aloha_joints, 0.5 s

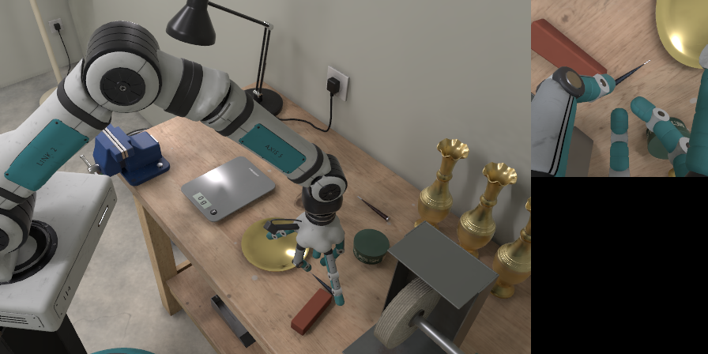R joints -17 41 96 0 44 -29, 603 166 105, 0 0 -100, 70 72 0, 24, tips 0 -20 147, 109 -35 133, 11 16 147, -12 16 147, -109 -36 132. Torso joints 792. Camera 574 -495 986, -8 72 -69, 99 11 0
[-0.293, 0.707, 1.671, 0.006, 0.765, -0.510, 0.15, 0.000, -0.020, 0.147, 0.109, -0.035, 0.133, 0.011, 0.016, 0.147, -0.012, 0.016, 0.147, -0.109, -0.036, 0.132, 0.792]

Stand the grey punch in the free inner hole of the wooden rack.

[-0.293, 0.695, 1.671, 0.006, 0.777, -0.511, 0.15, 0.000, -0.020, 0.147, 0.113, -0.036, 0.128, 0.011, 0.016, 0.147, -0.012, 0.016, 0.147, -0.113, -0.036, 0.128, 0.741]
